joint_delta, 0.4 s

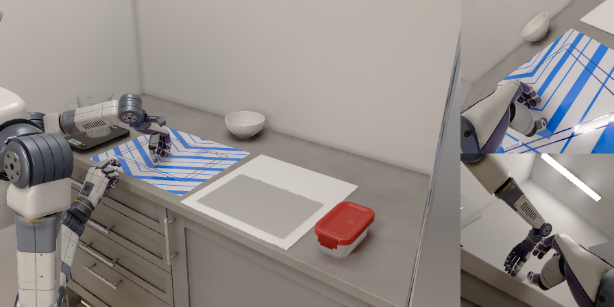R joints -11 -1 -47 98 43 46 -63, 445 71 43, 98 12 -17, 17 3 99, 36, tips 15 22 124, 24 72 125, 6 72 126, -10 40 66, -21 39 60. L joints 57 21 -60 89 26 -87 61, 637 80 23, -2 0 -100, -99 -14 2, 34, tips 16 -22 124, 21 -71 125, 4 -71 125, -13 -72 122, -27 -74 109. Torso joints 729. Base. Camera -324 -1005 714, 70 57 -43, 63 -78 -1

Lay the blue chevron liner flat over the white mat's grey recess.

R551505467404524572528501t500500500i500500500m500501500r500500499l501500499 L491500497494492512503501t500500500i500500500m500500500r500500500l500500499
